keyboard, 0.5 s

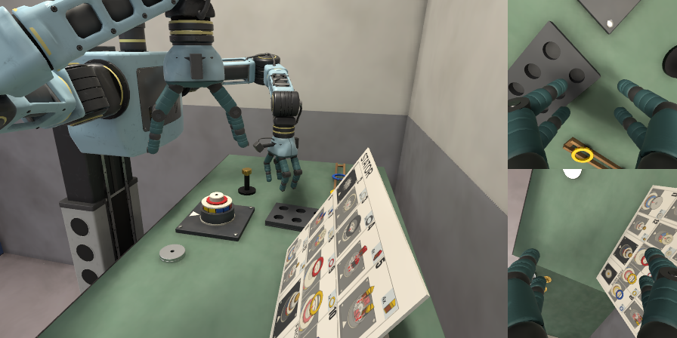R -84 130 481, 0 100 0, 97 0 25, 112, tips 19 -66 131, 19 66 131, -19 66 131, -19 -66 131. L 80 360 868, -1 100 0, -48 -1 88, 54, tips 19 35 131, 19 -35 131, -19 -35 131, -19 35 131. Base. Camera 451, 0 35 94, 100 0 0

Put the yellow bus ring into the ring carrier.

L> d126 f20 w51 q30
